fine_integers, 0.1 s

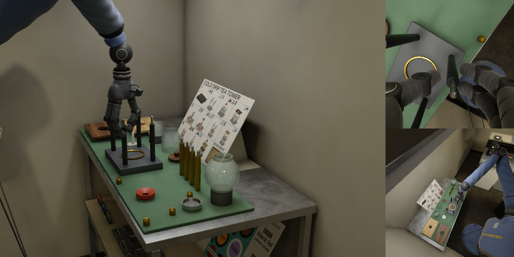R 615 -143 175, 0 0 -100, -79 -61 0, 26, tips 0 -25 176, 15 23 178, -15 24 178. Base. Camera 482 -1605 643, 24 92 -31, 97 -25 1
61461,-14322,17478,-28145,13888,29,2612,0,-2506,17638,1517,2345,17849,-1517,2367,17819,0,0,0

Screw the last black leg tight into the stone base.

61328,-14210,17566,-30398,7699,-14,2602,0,-2579,17649,1517,2376,17841,-1517,2420,17807,1,0,0
